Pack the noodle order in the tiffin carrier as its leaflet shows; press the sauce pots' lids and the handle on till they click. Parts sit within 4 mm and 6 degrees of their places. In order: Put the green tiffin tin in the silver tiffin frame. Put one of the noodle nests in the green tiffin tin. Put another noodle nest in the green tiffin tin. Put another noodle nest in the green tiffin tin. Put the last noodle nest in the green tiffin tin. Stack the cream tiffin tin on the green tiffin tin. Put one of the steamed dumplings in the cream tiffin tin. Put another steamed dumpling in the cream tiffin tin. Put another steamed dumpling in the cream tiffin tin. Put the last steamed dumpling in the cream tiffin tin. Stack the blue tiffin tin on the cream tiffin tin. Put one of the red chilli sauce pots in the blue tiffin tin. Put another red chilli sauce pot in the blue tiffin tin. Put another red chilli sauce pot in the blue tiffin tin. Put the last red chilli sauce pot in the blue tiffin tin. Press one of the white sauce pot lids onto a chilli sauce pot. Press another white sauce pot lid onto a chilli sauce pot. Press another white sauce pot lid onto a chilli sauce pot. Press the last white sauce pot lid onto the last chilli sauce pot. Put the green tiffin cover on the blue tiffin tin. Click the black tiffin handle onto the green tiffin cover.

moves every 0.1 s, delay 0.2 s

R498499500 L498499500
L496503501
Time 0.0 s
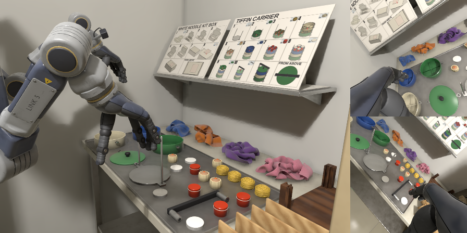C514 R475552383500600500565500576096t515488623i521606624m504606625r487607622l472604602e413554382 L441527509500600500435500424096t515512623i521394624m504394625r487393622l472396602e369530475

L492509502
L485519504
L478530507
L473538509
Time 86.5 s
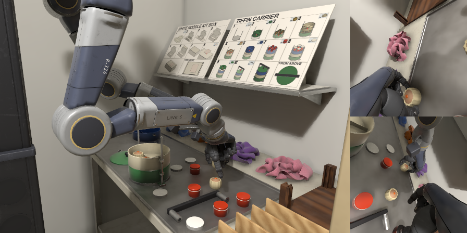C514 R538587436524597492529500596034t515513624i515581625m507544574r490540566l479539560e458535370 L545605492503597526401500511025t515481624i515425625m506456574r490460566l479461559e444528489

L499500499i500504500
Lt500499500i500501500
Lt501495499i501506499m500500499r500500499l500500499
Lt501489498i502511498m500500497r500500497l500500497
R499500501 L498499500t501486497i502514497
R499503507 L497494500m500500497r500500497l501499497
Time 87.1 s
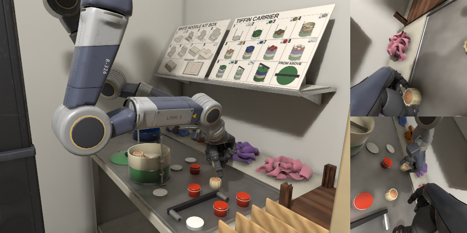C514 R538587436524597492529500596034t515513624i515581625m507544574r490540566l479539560e458535370 L545605492503597526401500511020t515478624i515429625m507456574r490460565l479461559e444528489

R498507514 L493487499t501485497i501514497m500500497r500500497
R496513525 L482478497500501500500m500500497l501499498
R495517532 L470471496m500500497r500500497l500500498
R496513528500500499500 L461468494500502500500
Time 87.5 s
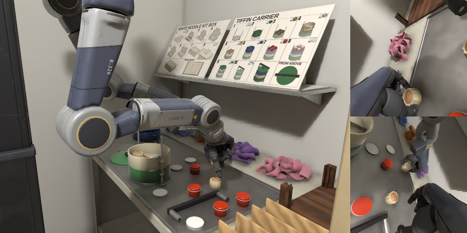C514 R538589441524597492529500596034t515513624i515581625m507544574r490540566l479539560e460535370 L542601492503597526401500512019t515477624i515430625m507456569r491460561l479460555e442529489

R497508518 L456467493m500500497r499500497l500500498
R498504508 L454468493500502501500
L453469493500502501500m500500497r500499498l500499498
L451475492
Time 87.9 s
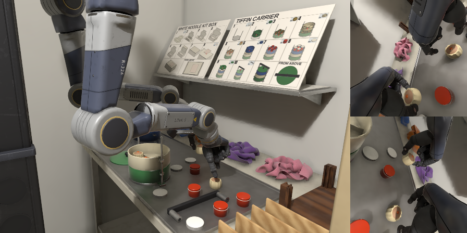C514 R536595452525597492529501596034t515513624i515581625m507544574r490540566l479539560e467537373 L523585489504597525401501515019t515477624i515430625m507456566r490460558l479460552e418537476

L449482492501502501500
L447487492m500499499r499499499l500499499
L446491492500502501500
L450497493500502501500e477477452
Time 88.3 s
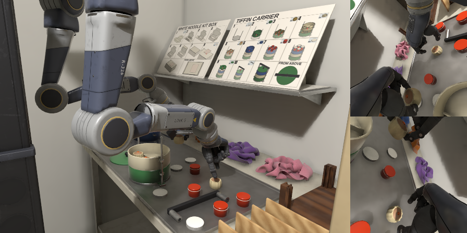C514 R536595452525597492529500596034t515513624i515581625m507544574r490540566l479539560e467537373 L500576485505597526401501517019t515477624i515430625m507456564r490459557l478459551e403534448

L457503494500502501500t501486497r500498499e480479464
L471507497e486486480
L485509499e493493492
Le498498497
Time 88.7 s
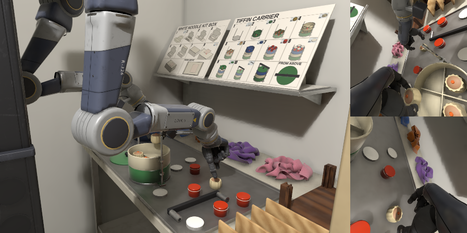C514 R536595452525597492529500596034t515513624i515581625m507544574r490540566l479539560e467537373 L483576483505597525402500519019t515477624i515430625m507455563r490457556l478458550e395526433

L498502499
L499500499
hold
hold
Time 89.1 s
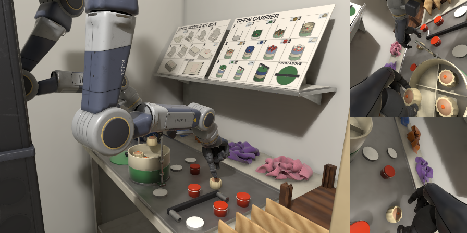C514 R536595452525597492529500596034t515513624i515581625m507544574r490540566l479539560e467537373 L481578483505597525402500520019t515477624i515430625m507455563r490457555l478458550e394524431

hold
L500499499
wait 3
R499504500 L499506499
R499510500 L499513499
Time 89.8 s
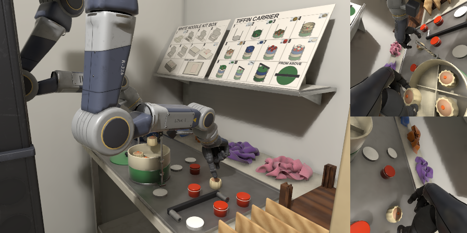C514 R536595452525597492529500596034t515513624i515581625m507544574r490540566l479539560e467537373 L482578483505597525402500520019t515477624i515430625m507455563r490457555l478458550e394524431

R499516500 L499521500
R499519500 L500525500
R499516500 L500519500
R498510500 L499511500
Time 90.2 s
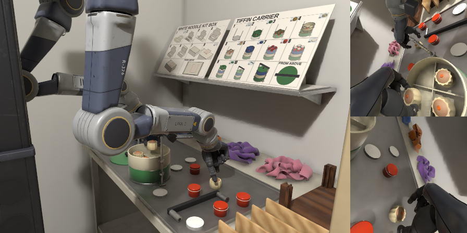C514 R536599452525597492529500596034t515513624i515581625m507544574r490540566l479539560e468537374 L482584483505597525402500520019t515477624i515430625m507455563r490457555l478458550e394525432

R498505500 L499505499
R499501499
hold
hold
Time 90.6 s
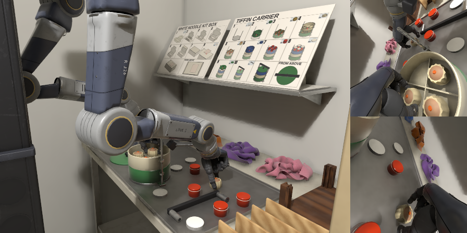C514 R536605452525597492528500596034t515513624i515581625m507544574r490540566l479539560e469537374 L482590483505597525402500520019t515477624i515430625m507455563r490457555l478458550e394526433

Rt500505500i500496500 L499500500t501489498i502511498
R499500500t500506500i500495500 Lt500496499i500504499
R499501500i500495500 Lt500501500i500499500
Rt500504500i500495500 Lt500502500i500498500
Rt500504500i500495500 Lt500503500i500497500
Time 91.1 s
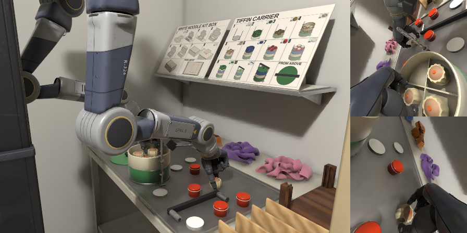C514 R536605452525597492529500596027t515518625i515577625m507544574r490540566l479539560e469537374 L482590483505597525402500520020t515478624i515429626m507455563r490457555l478458550e394526433

Rt500504500i500495500 L499499499t500504500i500496500
Rt500504500i500495500 L499493499t500505500i500495500m500501505r500502504l500502504
Rt500501500i500498500 L499486500t500503500m500502507r500501503l500501503
Rt500506499i501494499m500500499r500500499l500500499 L502479505500498499500m500501507r500502506l501502505
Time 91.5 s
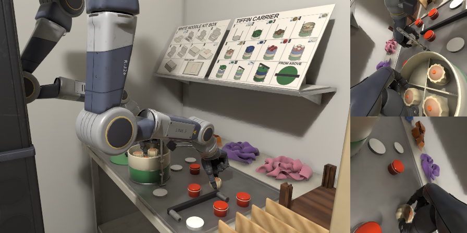C514 R536605452525597492529500596021t515522625i515572626m507544574r490540566l479539560e469537374 L482589483505597525402500520027t515482624i515424626m507456564r490457556l478459551e394525433

Rt501511497i502488497m500500497r500500497l500500497 L505474512499495499500m500500506e509503500
Rt501515496i502485496 L510478524498491499500l500500502
R499498500t501514497m500500497r500500497l501500497 L515485533498486499500r500500502l500500502
R498494501t501515497i501486497m500500497r500500497l501501497 L518490539498483498500m500500501r500500502
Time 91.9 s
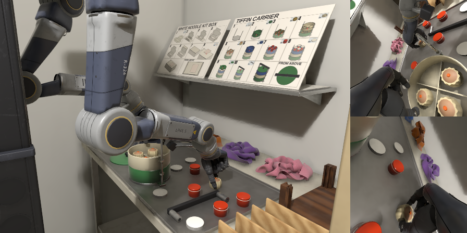C514 R536605452525597492529500596019t515523624i515570625m507544572r490540564l479539558e469537374 L484579489504597524401501512029t515484624i515422626m507457573r490459562l479460556e397527434

R495488502m500500497r500500497 L518492542497483498500r500500502
R486478504500499500500m500500497r500500497l500500498 L514494542497483498500r500500502l500500502
R477469508i502485496m500500497r500500497l500500498 L508496541498482498500r500500502
R469464511500499500500 L499500541498482498500
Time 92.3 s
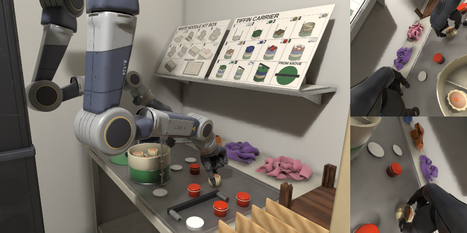C514 R535601453525597492528500596019t515523624i515570625m507544569r490540561l479540555e468537374 L491576505501598521401503489029t515484624i515422626m507457574r490459564l478461558e404533443

R464463513500498500500m500500497r500501498l500501498 L491505541498483498500l501500501
R463464514500498500500 L485508541498483498500
R464464514500498500500 L483509542498482498500
R464464514500498500500m500501498r499501499l500501499 L483509542498482498500
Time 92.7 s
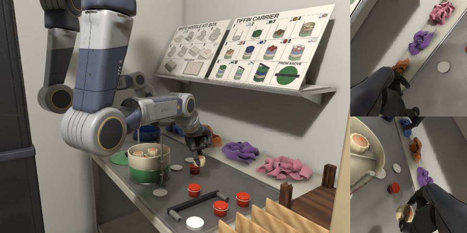C514 R521585458525597493526500597019t515523624i515570625m507544565r491540558l479540552e464536369 L490578523498599517407505462029t515484624i515422626m507457574r490459566l479461560e410536454

R464466514500498501500 L483509542497483498500
R465476513500498501500 L483509541497483498500
R466489513500498500500r500502499 L483508541498482498500
R468509512500498500500 L482508541498482498500
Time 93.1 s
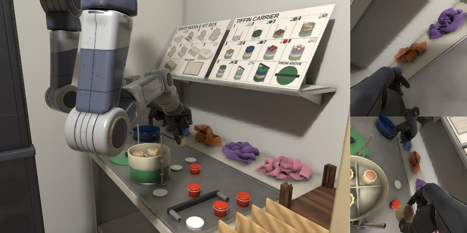C514 R505570465525597495523499597019t515523624i515570625m507545563r490541557l478541551e466536369 L483582542497599511421505439029t515484624i515422626m507457574r490459566l479461560e412537461

R472523510 L482509541498483498500
R480523507500499500500 L483509542498483499500
R488515504 L483508541498483499500e503496531
R494507501 L483508541498482498500
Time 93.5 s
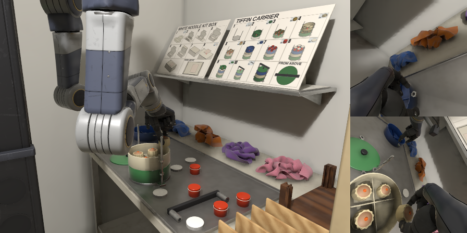C514 R492575470525597495521500598019t515523624i515570625m507545563r490543556l478541551e470537370 L475586561497600507441504419029t515484624i515422626m507457574r490459566l479461560e415537472

R498502499 L483509540498482498500
L486511534498484498500
L488513527498485499500
L492512516499489499500
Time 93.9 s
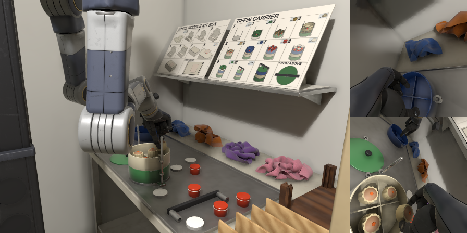C514 R489578471525597495521500598019t515523624i515570625m507545563r490543556l478541551e470537370 L468591579499600502465501406029t515484624i515422626m507457574r490459566l479461560e417535486

L496510507500493500500
L499505501
L500500499501499500500
hold
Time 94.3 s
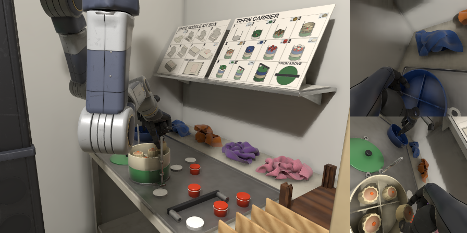C514 R489578471525597495521500598019t515523624i515570625m507545563r490543556l478541551e470537370 L465597586500600499479499402029t515484624i515422626m507457574r490459566l479461560e420532493

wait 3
Rt500515497
R500500498
hold
hold
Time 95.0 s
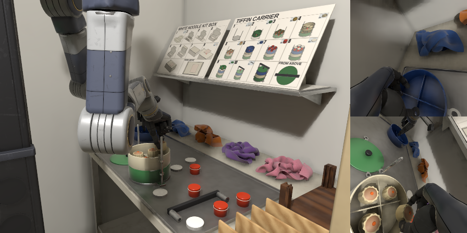C514 R489578471525597495521500598019t515523624i515570625m507545563r490543556l478541551e470537370 L465597586500600500480500402029t515484624i515422626m507457574r490459566l479461560e420532493

hold
R500506499 L500500499t500495500i500506500
R500513499 L500502499
R500520499 L499504499t500495500i500506500
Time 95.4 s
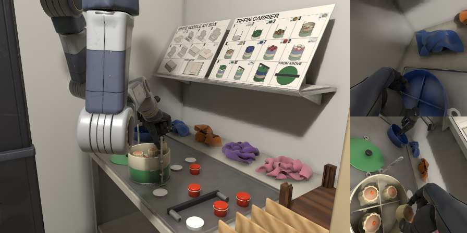C514 R490579471525597495521500598019t515523624i515570625m507545563r490543556l478541551e470537370 L465597586500600500480500402029t515483624i515423626m507457574r490459566l479461560e420532493

R499525499 L499505499t500496500i500506500
R499520499500499500500 L499505499t500496500
R500511499 L500506499t500496500
R500504499 L500510498t500498500i500504499
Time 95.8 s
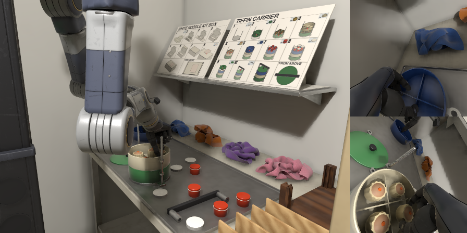C514 R489588471525597494520500598019t515523624i515570625m507545563r490543556l478541551e470537370 L465599586500600500480500402019t515477624i515431626m507457574r490459566l479461560e420532494

L500513498t501494499i501508498m500500499r500500499l500500499
L500512499t500499500i500499500m500500501r500501500l500501500
L499510499500500500500
L499505498i499496501
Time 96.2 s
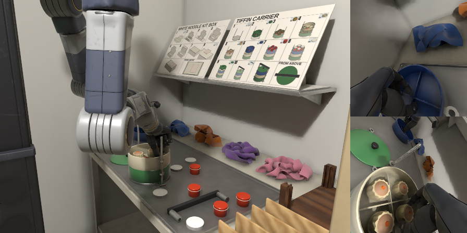C514 R490590471525597495520500598019t515523624i515570625m507545563r490543556l478541551e470537370 L465604586500600500480500402010t516473624i516437624m507457573r490459566l479461559e421531495

hold
Ll500499500
hold
Rt500511498i502489498 Lt499495500i500505500
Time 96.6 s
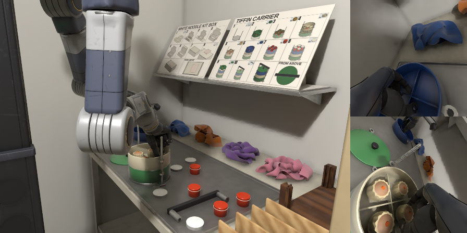C514 R490590471525597495520500598019t515523624i515570625m507545563r490543556l478541551e470536370 L465606586500600500480500402014t515474624i515433626m507457575r490460566l479461560e421531496

R500500499t500504499i501496499 Lt500495500
Rt500499500i500501500 Lt500495500i501506500
Rt500498500i499502500 Lt500496500i501506500
Rt500497500i499503500 Lt500496500i501506500
Rt500496500i500504500 Lt500496500i501507500
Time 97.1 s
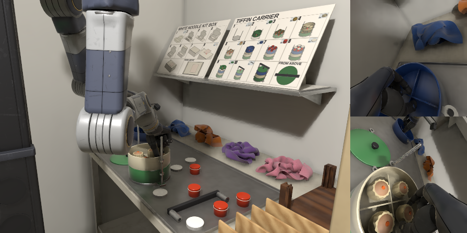C514 R490590471525597495520500598021t514522624i515571625m507545563r490543556l478541551e470537370 L465606586500600500480500402007t515469624i515437626m507457575r490460566l479461560e421531495

Rt500495500i500505500m500499505r500498503l500500503 Lt500496500i501507500
Rt501497500i501503500m500499506r500498506l500499503 Lt500499500i500503499
Rm500500506r500500505l501498506 Lt500495498i501507497m500500499r500499499l500500499
Rm499500506r500500503 Lt501491496i502511495m500500497r500500497l500500497
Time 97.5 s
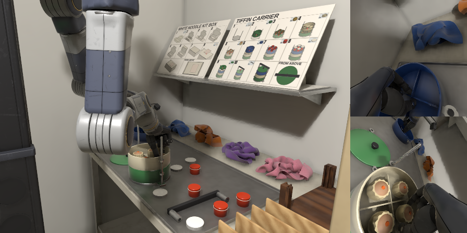C514 R490590471525597495520500598027t514517624i514576625m507545564r490542557l478541552e470536370 L465606586500600500480500402001t515465625i516442627m507457575r490460566l479461560e421531495

Rm499499505r500500502l500500503 Lt501488496i503514495l501500497
Rr500500502l500500502 L500500499m500500497r500500497
Rm500500502r500500502 Li502512496m500500497r500500497l501499498
Rr500500502 Lm500500497r500500497l501500498
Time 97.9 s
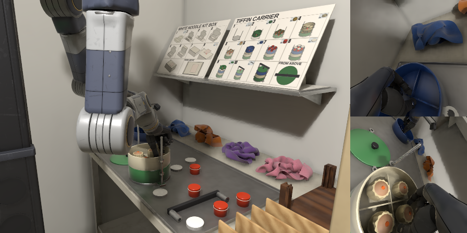C514 R490590471525597495520500598029t515516624i515577625m506544572r490541562l479540557e470537370 L465606586500600500480500402000t516465624i517444625m507457572r490460564l479461557e421531495

Rl500499501 Lm500500497r500500497l500500498
R500499499r500499501 Lm500500497r500500497l500500498
R500493499r500499501 L500497499
R501486499 L500493498m500500497r500499498l500499498
